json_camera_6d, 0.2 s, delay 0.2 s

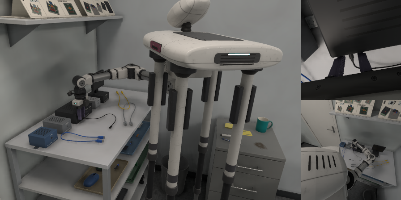R -425 101 1471, -5 93 36, 26 -33 91, 29. Base. Camera 686, 4 -93 -36
{"arm": {"position": [-0.425, 0.101, 1.471], "rotation": [-0.965, -0.138, 0.222, 0.257, -0.334, 0.907], "gripper": 0.029}, "base": [0.000, 0.000, 0.000]}

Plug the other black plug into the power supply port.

{"arm": {"position": [-0.409, 0.083, 1.460], "rotation": [-0.973, -0.127, 0.191, 0.224, -0.345, 0.911], "gripper": 0.029}, "base": [0.000, 0.000, 0.000]}
